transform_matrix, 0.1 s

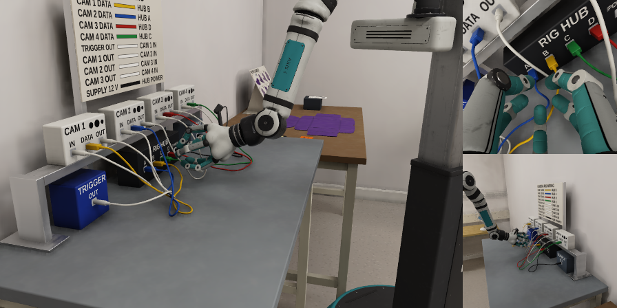R 234 712 91, 64 66 -38, -27 -27 -92, 33, tips 0 -24 146, 23 -7 146, 15 20 146, -14 20 146, -23 -7 147. Base. Camera -740 1087 401, 85 -45 -29, -47 -88 0
matrix: 0.717 -0.268 0.643 0.234 -0.697 -0.271 0.664 0.712 -0.003 -0.924 -0.381 0.091; gripper: 0.033; thumb: 0.000 -0.024 0.146; index: 0.023 -0.007 0.146; middle: 0.015 0.020 0.146; ring: -0.014 0.020 0.146; little: -0.023 -0.007 0.147
base: 0.000 0.000 0.000

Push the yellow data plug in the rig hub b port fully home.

matrix: 0.717 -0.281 0.638 0.203 -0.697 -0.288 0.656 0.688 0.000 -0.916 -0.402 0.094; index: 0.023 -0.007 0.147; middle: 0.014 0.020 0.146; ring: -0.014 0.021 0.146
